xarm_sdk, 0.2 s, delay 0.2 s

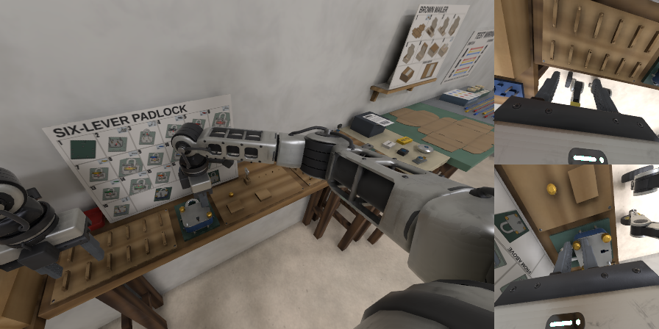R 497 -69 55, 0 0 -100, -100 2 0, 19. L 412 207 92, 0 0 -100, 6 -100 0, 61. Base. Camera 117 -36 488, 70 -32 -64, -42 -91 0
right.set_servo_cartesian([496.6, -68.6, 54.8, -179.8, 0.0, -90.9])
right.set_gripper_position(150)
left.set_servo_cartesian([411.6, 207.4, 92.1, -179.9, 0.1, 3.4])
left.set_gripper_position(475)
base.move(0.0, 0.0, 0.0)

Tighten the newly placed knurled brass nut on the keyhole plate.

right.set_servo_cartesian([496.8, -68.3, 55.0, -179.8, 0.0, -35.4])
left.set_servo_cartesian([411.8, 207.4, 91.9, -179.9, 0.1, 3.4])
